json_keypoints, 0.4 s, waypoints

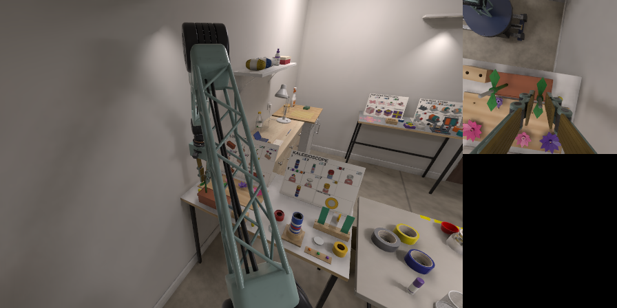R 624 -569 175, 0 0 -100, 100 2 0, 27. Base. Camera 26 132 884, 44 -74 -51, -86 -51 0
{"arm": {"points": [624.8, -568.9, 295.3, 600.7, -569.4, 175.4, 647.8, -568.5, 175.1]}, "base": [0.0, 0.0, 0.000]}

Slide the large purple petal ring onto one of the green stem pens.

{"arm": {"points": [626.8, -578.2, 312.9, 603.6, -578.8, 192.9, 650.6, -576.7, 193.0]}, "base": [-0.2, 0.0, 0.000]}
